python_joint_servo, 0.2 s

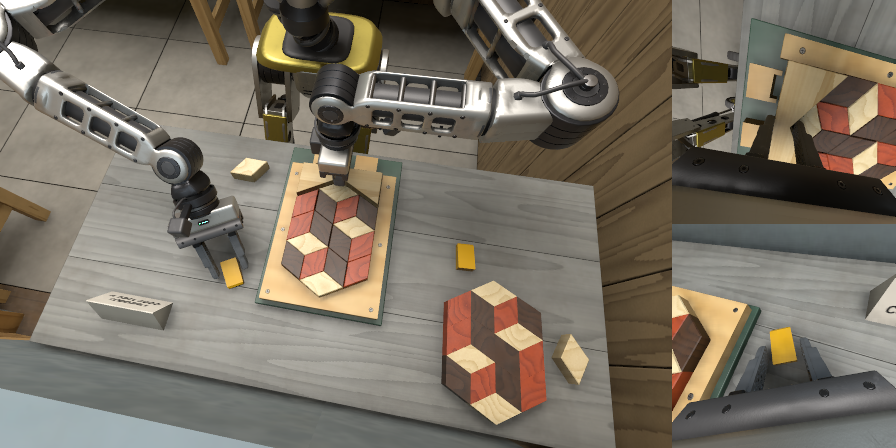R joints 89 35 -115 108 -144 44 -107, 509 -60 17, 58 33 -74, 49 -87 0, 44. L joints 84 40 -93 131 -98 89 1, 305 116 58, 0 3 -100, 100 0 0, 27. Torso joints 412. Base. Camera 621 176 641, -34 -8 -94, -17 98 -2
right.servo_j([1.550, 0.608, -2.006, 1.892, -2.517, 0.763, -1.863])
right.gripper.move(0.044)
left.servo_j([1.474, 0.697, -1.626, 2.282, -1.705, 1.558, 0.021])
left.gripper.move(0.027)
torso.move(0.412)
base.move(0.000, 0.000, 0.000)

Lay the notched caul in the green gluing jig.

left.servo_j([1.462, 0.722, -1.625, 2.292, -1.717, 1.535, 0.006])
left.gripper.move(0.000)
